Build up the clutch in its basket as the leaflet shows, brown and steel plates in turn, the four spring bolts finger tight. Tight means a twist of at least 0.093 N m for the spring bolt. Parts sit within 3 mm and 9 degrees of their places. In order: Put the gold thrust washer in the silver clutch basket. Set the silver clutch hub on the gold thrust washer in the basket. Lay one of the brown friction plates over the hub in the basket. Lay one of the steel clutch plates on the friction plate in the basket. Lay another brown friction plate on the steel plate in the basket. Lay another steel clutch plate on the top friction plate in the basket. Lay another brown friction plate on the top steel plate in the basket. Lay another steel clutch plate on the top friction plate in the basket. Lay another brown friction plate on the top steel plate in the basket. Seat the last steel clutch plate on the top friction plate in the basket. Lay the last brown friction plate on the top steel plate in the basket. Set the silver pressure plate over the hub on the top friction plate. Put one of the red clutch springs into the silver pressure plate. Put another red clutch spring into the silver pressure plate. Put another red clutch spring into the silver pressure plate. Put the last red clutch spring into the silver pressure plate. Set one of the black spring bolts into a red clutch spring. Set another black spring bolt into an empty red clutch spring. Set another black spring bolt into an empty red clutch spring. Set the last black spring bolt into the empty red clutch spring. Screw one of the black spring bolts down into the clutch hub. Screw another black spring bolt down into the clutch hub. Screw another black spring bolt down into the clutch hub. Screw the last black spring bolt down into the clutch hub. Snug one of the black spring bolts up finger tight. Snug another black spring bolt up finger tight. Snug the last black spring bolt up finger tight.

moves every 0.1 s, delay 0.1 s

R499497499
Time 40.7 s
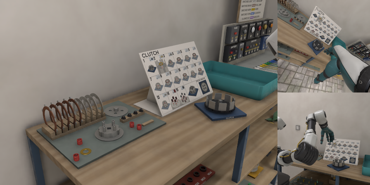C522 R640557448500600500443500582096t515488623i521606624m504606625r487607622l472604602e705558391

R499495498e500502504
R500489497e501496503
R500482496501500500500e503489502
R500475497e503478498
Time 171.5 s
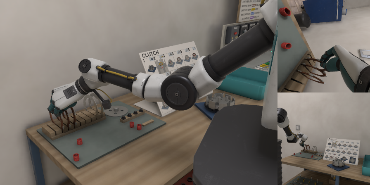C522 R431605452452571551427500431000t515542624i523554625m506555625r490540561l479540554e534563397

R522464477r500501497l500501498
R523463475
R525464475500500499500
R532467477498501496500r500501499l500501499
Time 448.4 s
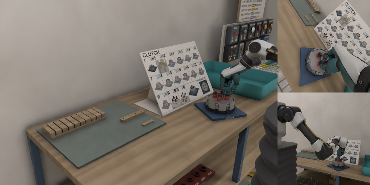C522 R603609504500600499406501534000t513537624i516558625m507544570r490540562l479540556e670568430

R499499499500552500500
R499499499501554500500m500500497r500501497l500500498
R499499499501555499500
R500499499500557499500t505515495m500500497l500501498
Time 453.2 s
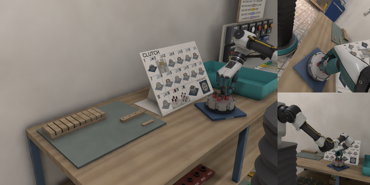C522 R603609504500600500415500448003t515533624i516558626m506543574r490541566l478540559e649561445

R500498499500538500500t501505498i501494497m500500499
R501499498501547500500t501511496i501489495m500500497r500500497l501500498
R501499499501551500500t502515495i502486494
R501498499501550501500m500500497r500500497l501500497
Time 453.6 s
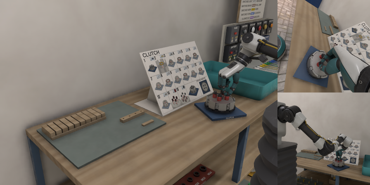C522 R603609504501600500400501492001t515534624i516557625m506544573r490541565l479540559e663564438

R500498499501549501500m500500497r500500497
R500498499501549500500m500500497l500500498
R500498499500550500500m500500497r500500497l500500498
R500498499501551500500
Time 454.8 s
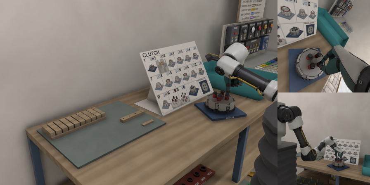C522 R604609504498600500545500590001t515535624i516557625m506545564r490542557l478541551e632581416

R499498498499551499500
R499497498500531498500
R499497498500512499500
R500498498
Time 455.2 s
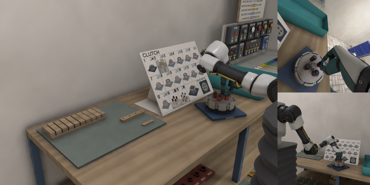C522 R604609504500600501593500536001t515534624i516556625m506545563r490542556l478542551e618574424

hold
hold
hold
R499498499
hold
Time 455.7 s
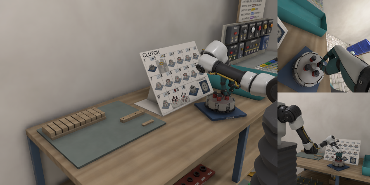C522 R604609504500600501594500534001t515534624i516556625m506545563r490542556l478542551e618574425

R499498499
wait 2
R499497499500494500500t502509497i501492497r500501500
R499496499500486500500t500502499i500498499r500501500
R500496499500470500500t500498500i500501500r500499500
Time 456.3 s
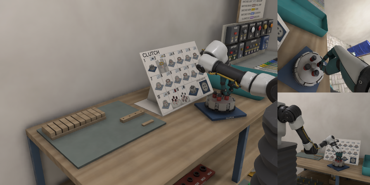C522 R603609504500600500592500539002t515534624i516557625m506545563r490543556l478542551e618574425

R501497499500455500500t500496500i500503500r500499500
R501497499500447500500t500496500i500503500
R500498499501445500500
R500498499501445500500t500499500i499503500m500500502r500499502l500499501
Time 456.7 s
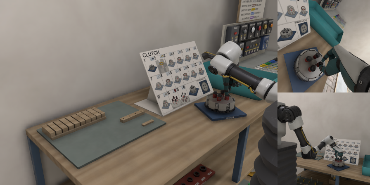C522 R603608504500600500553500585007t515531624i516560625m506545563r490542556l478542551e629580417

R500499499500444500500i499503500m500499505r500499506l501497503
R499498499500445500500t500500501m500500505l501498505
R499498499500444500500t500499501m500499506
R499498499500446501500i500501500m500499505r500500502l500500502
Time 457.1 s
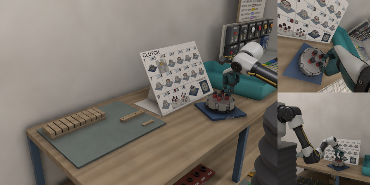C522 R603608504501600500479500598009t515530624i515564625m506544568r490541562l479539555e650582416

R499498499500445501500r500500502l500500502
R499499499499448501500m500500502
R500499499499450500500m500500502r500500502l500500502
R500498500499450500500r500500502l500500502
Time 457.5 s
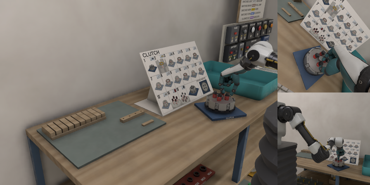C522 R603609504501600500418500557010t515529625i515565625m507543573r490541564l479539557e669572426

R499498500499450501500
R499498500499450501500
R500499499499448500500l501500501
R500499499499450500500
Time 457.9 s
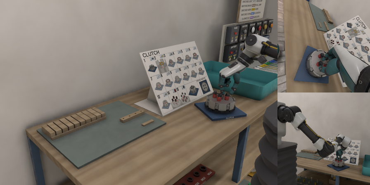C522 R603609504500600501400501491010t515529625i515565625m507543574r490541565l478539559e665565437

R499499498499455500500
R499499498499467500500
R499498497499483499500
hold
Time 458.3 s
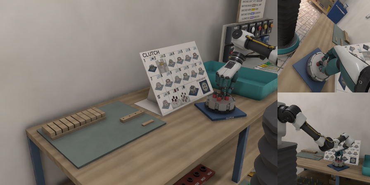C522 R603609504499600500420500440010t515529625i515565625m507543574r490541566l479539560e646560446

hold
R501498498500500500500
hold
hold
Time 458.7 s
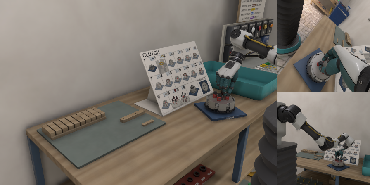C522 R603609504500600500421500438010t515529625i515565625m507543574r490541566l479539560e644559447

R500499498500505500500t500506500i500495500
R501499497500509500500
R502499497500507500500t500505500i500495500
R501498498500505500500t501500500i501495500
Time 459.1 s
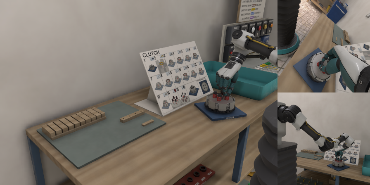C522 R603609504500600500417500444004t514533625i515561626m507543574r490541566l479539560e647560446

R500499499500512500500i501495500
R500499499501524500500
R501499499501538500500t500507498i500495498
R501499499500548500500t501513496i501490496m500500497r500500497l500500498
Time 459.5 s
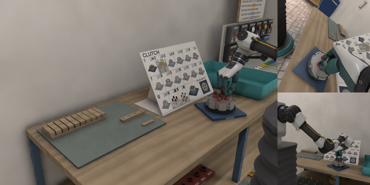C522 R603609504501600500407501464003t515532625i516557626m507543574r490541566l479539560e653562443

R501499499500552500500t501517495i502486494
R501498499500551501500t502515495m500500497l501500497
R500498499501549501500i502487495m500500497r499500497
R500499499501549500500t503513496m500500497l501500497
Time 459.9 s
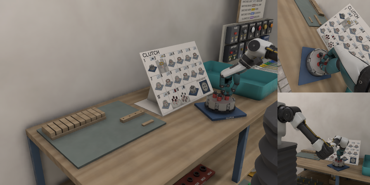C522 R603609504500600499406500533000t514536624i516557625m507543571r491541563l479539557e669566433

R500499499501551500500m500500497r500500497
R500499499501552500500
R500499499500554500500m500500497r500501497l500500498
R501498499500555499500
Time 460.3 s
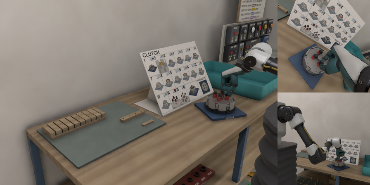C522 R603609504499600500449500586000t515536624i516557625m507543568r490540560l480539554e665576421

R501499499500558499500m500500497r500501498l500501498
R501499498500557499500
R500499498500558499500m500501498r500501498l500501499
R500499498500558498500
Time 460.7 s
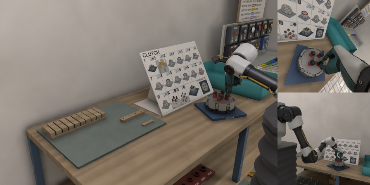C522 R604609504498600500525500597000t515535624i516557625m507544564r490541557l479540552e643583415

R500499498500557498500
R500498498500557499500m500501499r499501499l500501499
R500498498500550500500
R500498498500530499500
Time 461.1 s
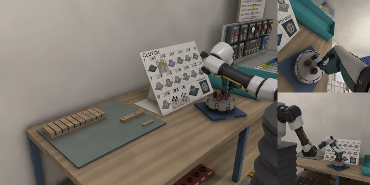C522 R604609504499600501587500550001t515535624i516557625m507545563r490542556l478541551e623578420

hold
hold
hold
hold
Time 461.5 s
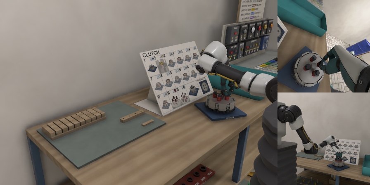C522 R604609504500600501594499534001t515535624i516557625m507545563r490543556l478541551e618574425

R500497499500494500500t500509497i501491497
R500496499500486500500t500502499i500498499
R501496499500469501500t500498500i500501500
R500496499500453501500t500497500i500503500
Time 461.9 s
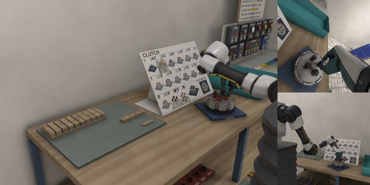C522 R604609504500600500589500546003t516534624i516558625m507545563r490543556l478541551e619575423

R500497499500445500500t499495500i499505500m500500501r500500501l500500501
R500498499501442500500t499495500i499506500m500498504r500499504l500499503
R500498500501442500500t499498500m500497506r501497505
R499498500500442500500i500502500m500499504r500498506l501498505
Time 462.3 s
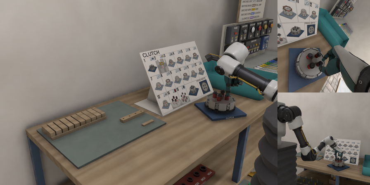C522 R604609504500600500532500595010t515529624i515564625m507544565r490542558l478541553e634582415

R498498500500443500500t500501500m499500503r500499503l501500503
R498499499500442501500m499500502r500500502l500500503
R499499498500443501500m500500502r500500502l500500502
R499499499500445501500m500500502
